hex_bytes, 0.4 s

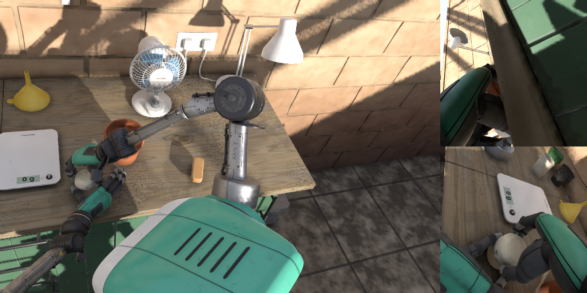R -195 923 655, 0 100 0, -96 0 29, 55, tips 14 12 124, 24 81 125, 6 82 125, -10 43 56, -22 42 51. L -178 952 659, -44 20 88, -88 10 -46, 95, tips 13 6 124, 22 -66 126, 4 -142 112, -16 -136 106, -36 -119 90. Camera 974, 16 72 67, 98 -22 0

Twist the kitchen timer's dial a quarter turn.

7F880C7FD7F87E9A8F96E80A7F180B80080080080D80380480080080080080080080080080080080080029F800800800800800800800800800800800800800800800
